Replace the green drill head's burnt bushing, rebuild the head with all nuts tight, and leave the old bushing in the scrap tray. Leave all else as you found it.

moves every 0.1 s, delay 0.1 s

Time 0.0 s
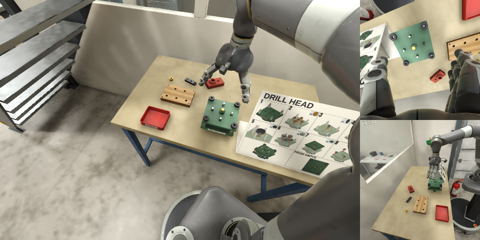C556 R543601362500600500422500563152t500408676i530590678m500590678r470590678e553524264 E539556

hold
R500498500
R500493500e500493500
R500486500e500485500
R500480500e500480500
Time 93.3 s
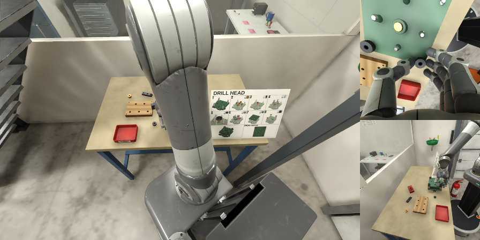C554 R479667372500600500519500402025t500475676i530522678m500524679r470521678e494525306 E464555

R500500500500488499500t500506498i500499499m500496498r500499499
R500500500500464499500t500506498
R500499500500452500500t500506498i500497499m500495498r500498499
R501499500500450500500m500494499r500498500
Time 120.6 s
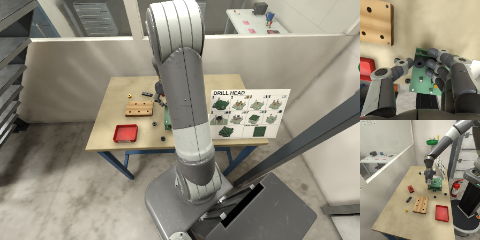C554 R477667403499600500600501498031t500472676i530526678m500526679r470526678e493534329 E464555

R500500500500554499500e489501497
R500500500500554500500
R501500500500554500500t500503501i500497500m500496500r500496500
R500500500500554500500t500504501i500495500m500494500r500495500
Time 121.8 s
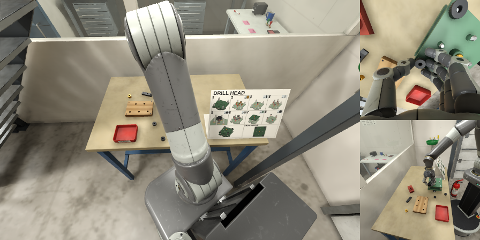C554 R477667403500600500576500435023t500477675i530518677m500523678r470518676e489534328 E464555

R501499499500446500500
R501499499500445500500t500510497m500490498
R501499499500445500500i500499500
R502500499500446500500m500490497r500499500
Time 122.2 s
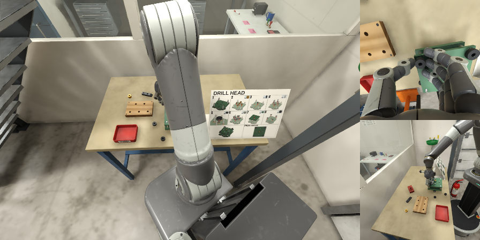C554 R477667403500600500600500502023t500477675i530517676m500523679r470516676e495534330 E464555

R502500500500446500500i500499500
R502500500500445500500t500511496i500499500
R502500500500445500500
R502500500499446500500
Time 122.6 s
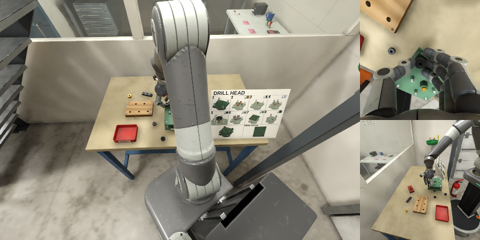C554 R477667403500600501565499576023t500477676i530516676m500523679r470515676e500534331 E464555

R502500501499446500500e516501506
R502500501500445500500
R502499501500445501500
R502499502500445500500
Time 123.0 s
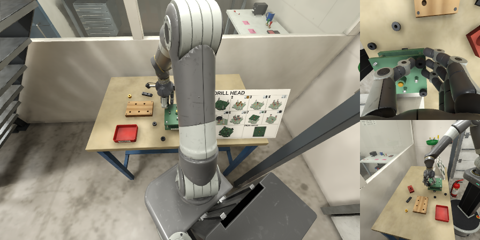C554 R477667403500600500488500599023t500477676i530515676m500523679r470515676e506534333 E464555

R501500502500446500500
R501500502500446500500
R501500502500446500500
R500500502500445500500
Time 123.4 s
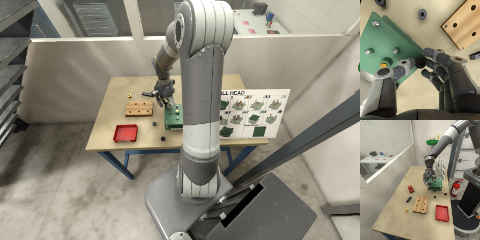C554 R477667403500600500418500558023t500477676i530515676m500523679r470515676e511535335 E464555

R500500502500445500500
R500499502500445500500e517505506
R499499501500446500500
R499500501500447500500
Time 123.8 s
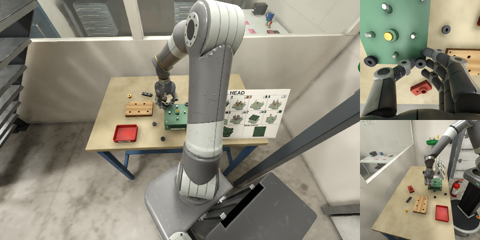C554 R478667403500600500405500468023t500478675i530515676m500523679r470515676e518536337 E464555

R499500501500447500500
R499500500500448500500
R499500500500449500500t500509497m500490497
R499499500500464500500t500504499m500495499
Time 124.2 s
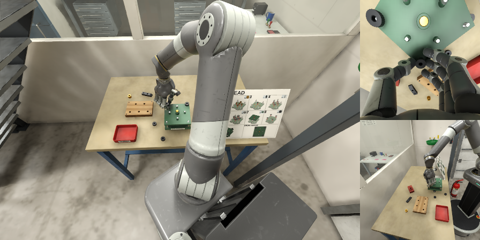C554 R478667403500600500457500410023t500478675i530515676m500524679r470515676e524538339 E464555

R499500499500485500500t500499500m500501500
R499500499t500498500i500502500m500502500r500502500
Rt500497500i500504500m500503500r500504500
Rt500497500i500505500m500504500r500505500
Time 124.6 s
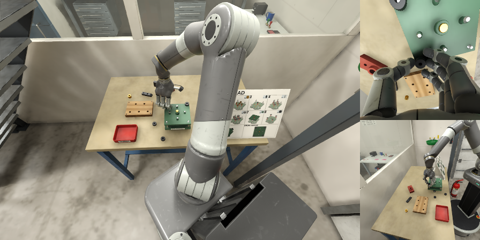C554 R477666403500600500469500405026t500475676i530516676m500525679r470516676e525539339 E464555

Rm500502500
hold
R500500500500517500500t500499500i500504501r500504501
R500500500500539500500t500499500i500504501m500499499r500505501
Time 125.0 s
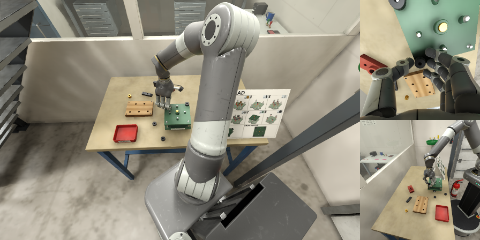C554 R477667403500600500459500409031t500473676i530521676m500528679r470520676e524538339 E464555

R500500500500550500500i500505501
R500499500500552500500t500499500i500503501r500504501
R500499500500553500500i500502501e488496496
R500500500500554500500
